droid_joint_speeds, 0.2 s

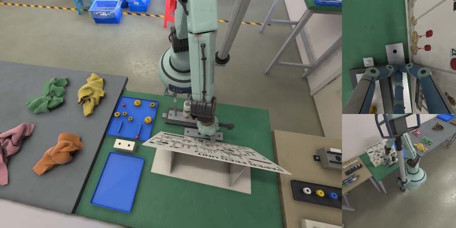R joints -18 17 127 30 23 27, 329 187 778, 0 27 -96, 80 -58 -17, 6, tips 0 -12 146, 8 5 145, -10 6 147. Torso joints 155. Base. Camera 626 71 1484, -47 -11 -88, -18 98 -3

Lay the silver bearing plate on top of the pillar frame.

[-0.16, 0.04, -0.10, -0.12, 0.00, 0.27, 0.94, 0.000, 0.000, 0.000, 0.004, -0.001, 0.005, 0.000, 0.000, 0.000, 0.000, 0.000, 0.000, 0.00]
